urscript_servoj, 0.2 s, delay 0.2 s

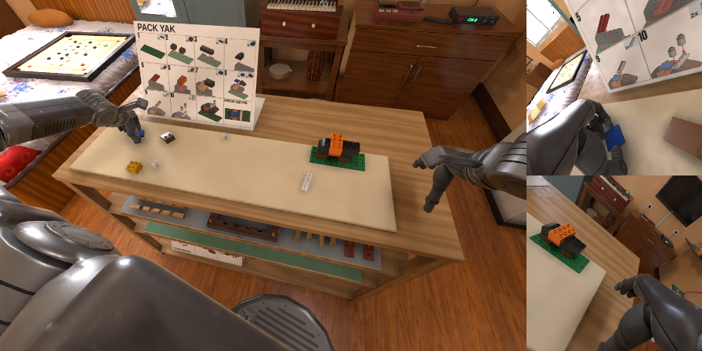R joints 99 47 -100 115 -123 63 -116, 501 -137 111, 0 0 -100, 97 24 0, 96, tips 15 -12 123, 21 106 124, 4 106 125, -13 107 122, -28 104 102. L joints 19 93 -43 80 64 -35 56, 389 698 6, 1 0 -100, -70 -72 0, 16, tips 17 -25 106, 17 -68 107, 6 -44 72, -10 -40 64, -21 -39 57. Torso joints 253. Base. Head 28 50. Camera 96 38 533, 51 30 -81, 47 -88 -3
servoj([1.7273, 0.8165, -1.7511, 2.0040, -2.1522, 1.0937, -2.0215]) # right
rq_move(0) # right
set_thumb([0.015, -0.012, 0.123]) # right
set_index([0.021, 0.106, 0.124]) # right
set_middle([0.004, 0.106, 0.125]) # right
set_ring([-0.013, 0.107, 0.122]) # right
set_little([-0.028, 0.104, 0.102]) # right
servoj([0.3365, 1.6205, -0.7514, 1.3980, 1.1182, -0.6133, 0.9787]) # left
rq_move(213) # left
set_thumb([0.017, -0.025, 0.106]) # left
set_index([0.017, -0.068, 0.107]) # left
set_middle([0.006, -0.044, 0.072]) # left
set_ring([-0.010, -0.040, 0.064]) # left
set_little([-0.021, -0.039, 0.057]) # left
set_torso([0.253])
set_base([0.000, 0.000, 0.0000])
set_head([0.4867, 0.8714])

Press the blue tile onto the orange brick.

servoj([1.7275, 0.8174, -1.7511, 2.0043, -2.1522, 1.0934, -2.0217]) # right
servoj([0.3404, 1.6432, -0.7479, 1.4122, 1.1413, -0.6223, 0.9680]) # left
rq_move(253) # left
set_thumb([0.018, -0.032, 0.104]) # left
set_index([0.018, -0.060, 0.105]) # left
set_middle([0.006, -0.044, 0.067]) # left
set_ring([-0.010, -0.040, 0.059]) # left
set_little([-0.020, -0.041, 0.054]) # left
set_base([0.000, 0.000, -0.0001])
